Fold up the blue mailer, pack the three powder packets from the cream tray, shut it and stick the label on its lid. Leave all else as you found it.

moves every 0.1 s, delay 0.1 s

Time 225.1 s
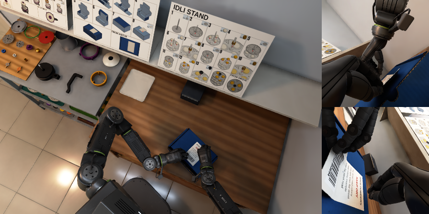C568 R556805314530581550465461585000t511537604i517543606m503542605r489543602l476544592e578743211 L531808304568570520432571482000t512467604i518458605m504454605r490461602l477459592e438768344

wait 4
R500499499
hold
hold
R500499500
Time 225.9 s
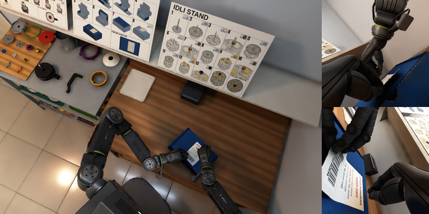C568 R556805314530581550465461585000t511537604i517543606m503542605r489543602l476544592e578744211 L531808304568570520432571481000t512467604i518458605m503453605r490461602l477459592e437768344

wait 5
Lr500501499
hold
Lr500499500
hold
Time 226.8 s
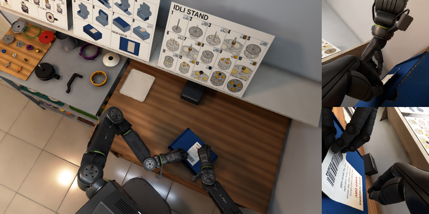C568 R556805314530581550465461585000t511537604i517543606m503542605r489543602l476544592e578743211 L531808304568570520432571481000t512467604i518458605m503453605r490462601l477459592e437768344

hold
hold
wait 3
Lr500501500
hold
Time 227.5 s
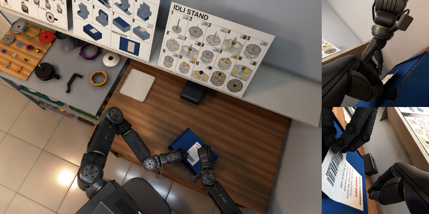C568 R556805314530581550465461585000t511537604i517543606m503542605r489543602l476544592e578743211 L531808304568570520432571481000t512467604i518458605m503453605r490461602l477459592e437768344

hold
Lr500499501
hold
hold
hold
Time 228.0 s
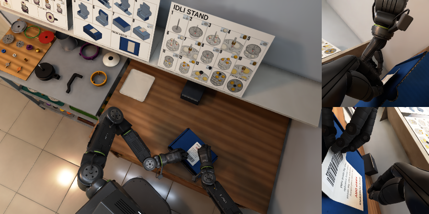C568 R556805314530581550465461585000t511537604i517543606m503542605r489543602l476544592e578743211 L531808304568570520432571481000t512467604i518458605m503453605r490461602l477459592e437768344

Lr500501499
hold
hold
Lr500499501
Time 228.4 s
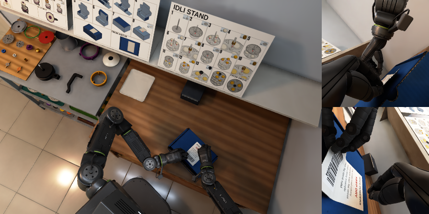C568 R556805314530581550465461585000t511537604i517543606m503542605r489543602l476544592e578743211 L531808304568570520432571481000t512467604i518458605m503453605r490462601l477459592e437768344

hold
hold
hold
hold
hold
Lr500500499
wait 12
R499500500
R498501501
R496502502
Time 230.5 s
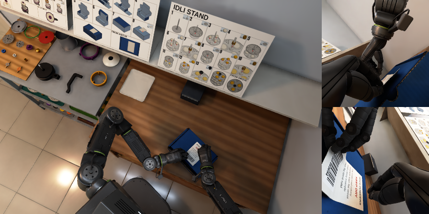C568 R556805314530581550465461585000t511537604i517543606m503542605r489543602l476544592e578744212 L531808304568570520432571481000t512467604i518458605m503453605r490462601l477459592e437768344

R495503504
R495503504
R496504504
R496505503
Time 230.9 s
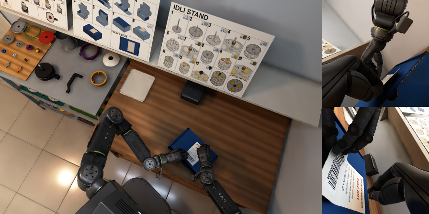C568 R555806315530581550465461585000t511537604i517543606m503542605r489543602l476544592e578745213 L531808304568570520432571481000t512467604i518458605m503453605r490462601l477459592e437768344

R497506502 Lr500501500
R498506501
R499506500 Lr500499501
R499505499
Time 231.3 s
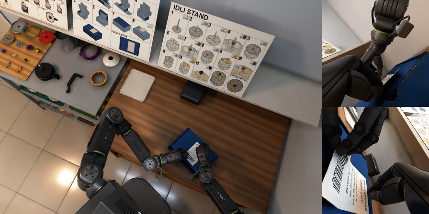C568 R554808316530581550465461585000t511537604i517543606m503542605r489543602l476544592e577747214 L531808304568570520432571481000t512467604i518458605m503453605r490462601l477459592e437768344

R499505499
R499505499
R499499500t503509497
R499499500t503509497i500493497
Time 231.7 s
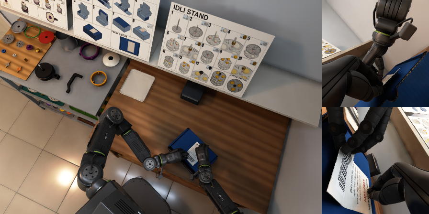C568 R554809316530581550465461585000t510538604i517543606m503542606r489543602l476544592e577748214 L531808304568570520432571482000t512467604i518458605m503453605r490461602l477459592e438768344

Lr500501500
hold
Rt503510496
hold
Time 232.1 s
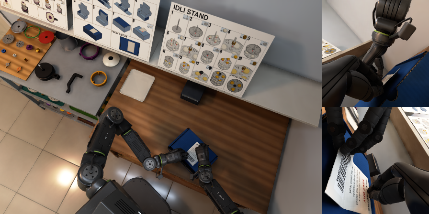C568 R554809316530581550465461585000t512539604i519543606m503542605r489543602l476544592e577747214 L531808304568570520432571481000t512467604i518458605m503453605r490462602l477459592e437768344

Lm501502499r500499500
Rt502510496i498492497
hold
hold
R500500500i499492497 L500498499m500501500
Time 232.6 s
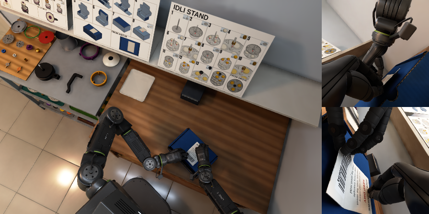C568 R554809316530581550465461585000t511539604i517543606m503542606r489543602l476544592e577747214 L531808304568570520432571481000t512467604i518458605m504453605r490462602l477459592e437768344

R500501499t503508497i500493497 L500496498t500497499i500502499
Rt503509497i500492497 L501494498t500501500i500499500m500499500
R500501499 L500493498r500499500l500499500
Rt502510496 L497494496t501502500i500498500m500498500r500498500l500498500
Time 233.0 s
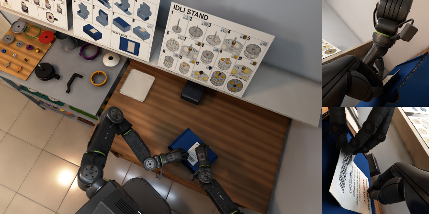C568 R554809316530581550465461585000t511539604i518544606m503542605r489543602l476544592e577747214 L532807304568570520432571481000t511468604i518458605m504453605r490461602l477459592e438767344

Rt502507497i499493497 L493496493t501502500i500497500m500497500r500497500l500497500
Ri499494498 L491498491t501504500i500495500m500496500r500495500l500495500
Rt502508497i499493497 L490499490t501505500i500492501m500496500r500493500l500490500e494508498
Rt502510496i499492497 L490498490t502505500i500493501r500490500e492510497
